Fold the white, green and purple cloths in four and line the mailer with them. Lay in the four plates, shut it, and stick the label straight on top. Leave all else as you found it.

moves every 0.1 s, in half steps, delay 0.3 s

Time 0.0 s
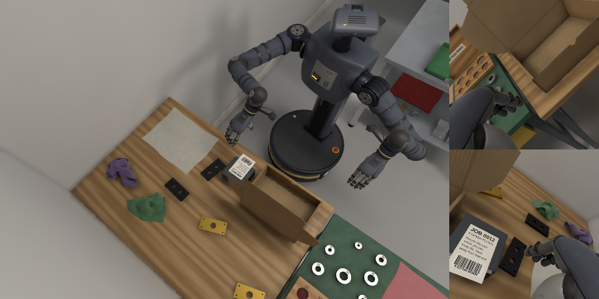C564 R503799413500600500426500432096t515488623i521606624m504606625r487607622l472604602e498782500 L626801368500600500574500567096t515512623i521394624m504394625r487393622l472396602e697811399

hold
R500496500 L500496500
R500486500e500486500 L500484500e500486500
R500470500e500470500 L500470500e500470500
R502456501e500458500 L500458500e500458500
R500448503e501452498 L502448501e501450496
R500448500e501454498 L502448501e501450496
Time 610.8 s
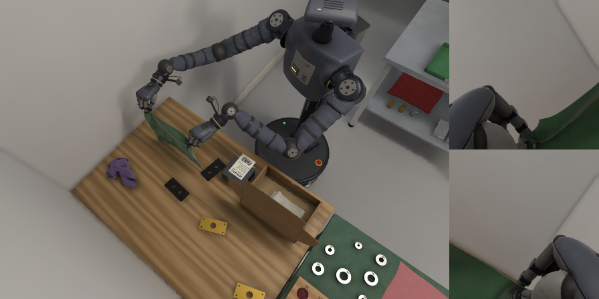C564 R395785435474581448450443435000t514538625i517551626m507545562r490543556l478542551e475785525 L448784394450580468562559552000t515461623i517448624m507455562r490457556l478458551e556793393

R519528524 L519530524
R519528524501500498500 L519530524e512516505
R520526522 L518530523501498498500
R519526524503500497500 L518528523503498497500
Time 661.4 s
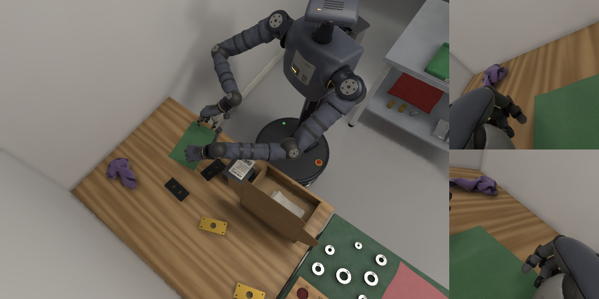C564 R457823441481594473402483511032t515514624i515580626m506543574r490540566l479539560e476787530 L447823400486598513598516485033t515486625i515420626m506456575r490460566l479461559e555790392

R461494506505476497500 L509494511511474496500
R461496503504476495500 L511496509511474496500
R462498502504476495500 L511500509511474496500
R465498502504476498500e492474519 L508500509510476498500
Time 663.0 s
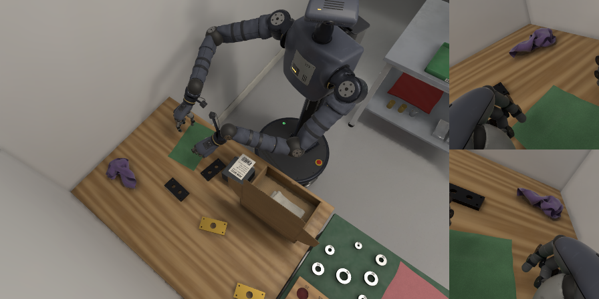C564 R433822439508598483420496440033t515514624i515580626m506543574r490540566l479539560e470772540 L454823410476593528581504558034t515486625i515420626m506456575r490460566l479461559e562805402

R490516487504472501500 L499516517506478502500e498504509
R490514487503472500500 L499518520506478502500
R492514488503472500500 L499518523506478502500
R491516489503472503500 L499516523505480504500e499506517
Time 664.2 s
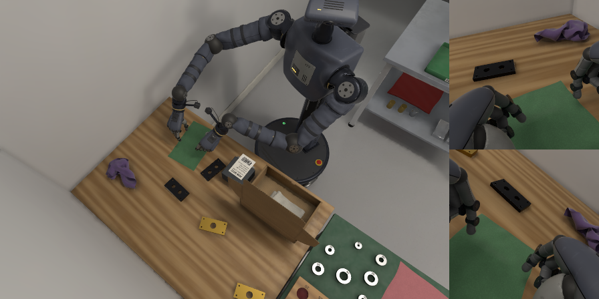C564 R429830434512599494457500410033t515514624i515580626m506543574r490540566l479539560e470773528 L453830420461588527556500583034t515486625i515420626m506456575r490460566l479461559e562807407

R500500500
L501500498
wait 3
R500506500 L503506500500498500500
R501514498 L501514498
R503528497500502500500 L501526498
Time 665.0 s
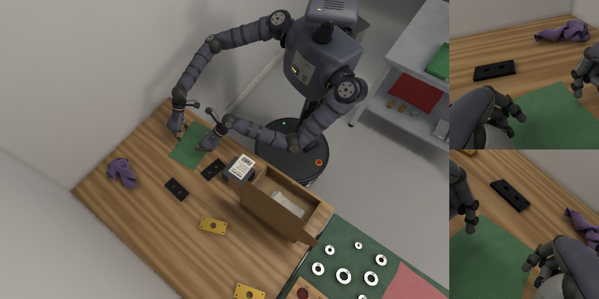C564 R429830433512599494457500410033t515514624i515580626m506543574r490540566l479539560e470773528 L453830420461588527556500583034t515486625i515420626m506456575r490460566l479461559e562807407

R503538497 L503536497501500498500
R501544498500502500500e505512491 L503542497
R501540498500502500500 L503540497500498500500
R500530500 L503532500
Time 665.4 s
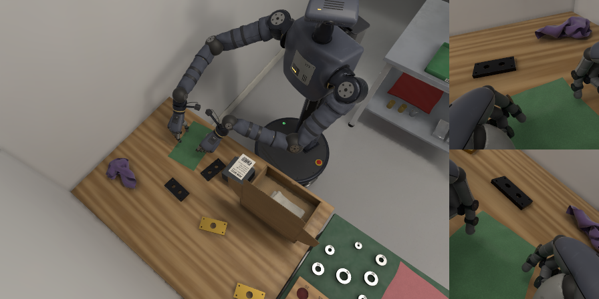C564 R429835433513599494456500410033t515514624i515580626m506543574r490540566l479539560e470776527 L453835419461588527555499583034t515486625i515420626m506456575r490460566l479461559e563809408

R500520500500502500500 L503518500
L500506500
hold
hold
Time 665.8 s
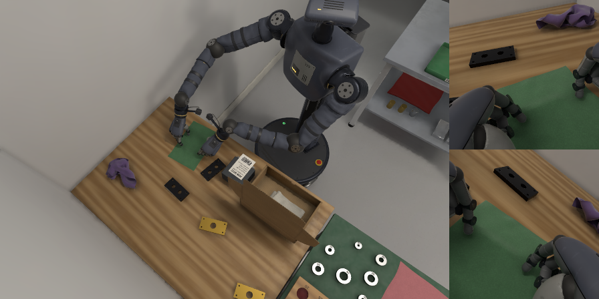C564 R429842433513599494455500411033t515514624i515580626m506543574r490540566l479539560e471778525 L454842419461588527555499584034t515486625i515420626m506456575r490460566l479461559e565810409

hold
hold
hold
R501500498
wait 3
L500502500
R501502498 L500504500
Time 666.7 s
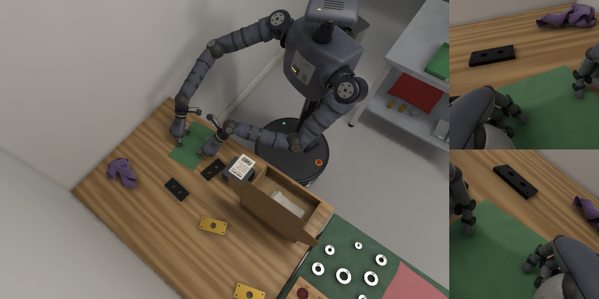C564 R429842433513599494454500411033t515514624i515580626m506543574r490540566l479539560e471778525 L454842419461588526555499584034t515486625i515420626m506456575r490460566l479461559e565810409

R501504498 L500506500
R500506500
R500506500 L500504500
L500506500
R500506500 L500508500
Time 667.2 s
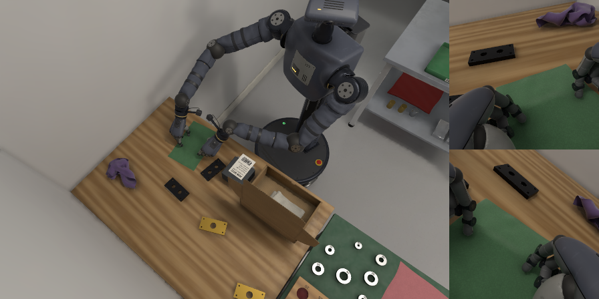C564 R429843432512599494454500411033t515514624i515580626m506543574r490540566l479539560e472778525 L454843419461588526554499584034t515486625i515420626m506456575r490460566l479461559e565810409

hold
R500508500
Ri499500499
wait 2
Lt499501500
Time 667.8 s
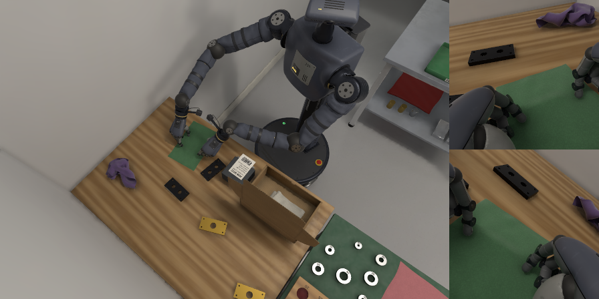C564 R429843432512599494455500411033t515514624i515580625m506543574r490540566l479539560e472779525 L454843419460588526555499584034t515486624i515420626m506456575r490460566l479461559e565810409

L500508500
Ri500500501
Li499501500
hold
Ri501500500
Li499501499
hold
R500508500500500500500
hold
Rt501500501
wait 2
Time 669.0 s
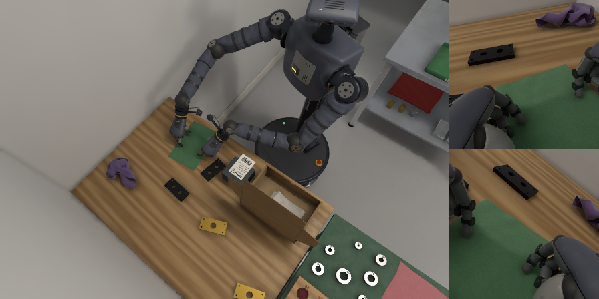C564 R429843432512599493454500411033t515513625i515580625m506543574r490540566l479539560e472779525 L454843419461588527555499584033t515486624i514420625m506456575r490460566l479461559e565810409

R502508501t500508500i500492500 Lt499492500i500508501
Rt500511499i500488500 Lt500488500i501512501
R500506500t500512499i500488500
Rt500512500i500495500 L500508500t500493500i500509500
Rt500503500i500495500 Lt500488497i501514496m500500498r500500499l500500499
Rt500503500i500496500 Lt502475492i504527491m500500497r500500497l501500497
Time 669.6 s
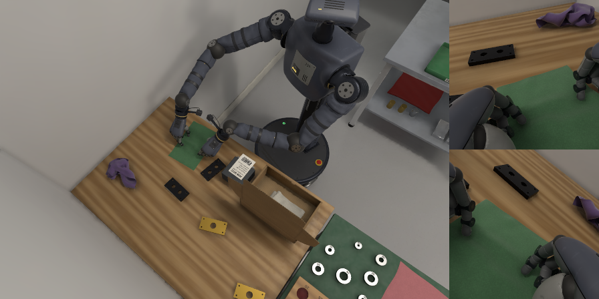C564 R429843433512599494455500411023t515520625i515571625m506543574r490540566l479539560e472779525 L454843419460588526555500584022t515479625i515427626m506456575r490460566l479461559e565810409

R499508502t500506499i500493499 Lt503467486i506532485m500500497
Rt501520494i502481494m500500498r500500498l500500498 Lt502475489i503522489m500500497r500500497l501499497
Rt503531488i505471487m500500497r500500497l501500497 Lt501485495i502514495m500500497r500500497l501499497
R500504500t502525490i504478490m500500497r500500497 Lt500493498i501507498m500500497r500500497
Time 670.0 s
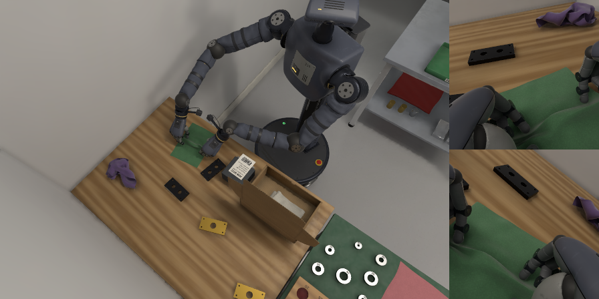C564 R429843432512599493455500411013t516526624i516566626m506543574r490540566l479539560e472779525 L454844419461588526555499584000t517462621i518446621m506456572r490460564l479461557e565811410

Rt501514495i502489495m500500497r500500497l501501497 Lt499499500i499502500m500500497r500500497l500500498
Rt500509498i501493498m500500497r500500497 Lt499498500m500500497r500499497l500500498
Rt500505499i500496499m500500497r500500497l500500498 Lt499501501i499500501m500500497l500500498
Rt500502500i500498500m500500497r500500497l500500498 Lt499501501i499499501m500500497l500499499
